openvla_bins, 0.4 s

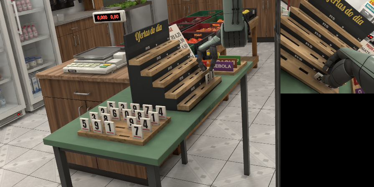R 335 -129 1808, 7 95 32, -86 -11 50, 14, tips 20 40 149, 31 73 150, 8 73 150, -13 48 80. Base. Camera 1391, -13 -94 -32

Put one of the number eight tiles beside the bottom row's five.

108 116 111 130 147 133 61 128 125 128 128 131 128 128 131 128 128 128 128 128 128 128
